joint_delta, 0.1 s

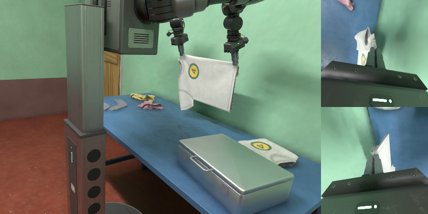R joints 108 26 -110 94 -70 -4 69, 632 -214 420, 34 -1 -94, -94 4 -34, 4. L joints 104 28 -105 88 -72 -4 58, 650 226 420, 34 -1 -94, 94 -4 34, 4. Torso joints 930. Base. Camera -501 -994 541, 61 74 -29, 78 -61 8

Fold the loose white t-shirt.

R502502501504500496501501 L501501501502500498501501 B500500500
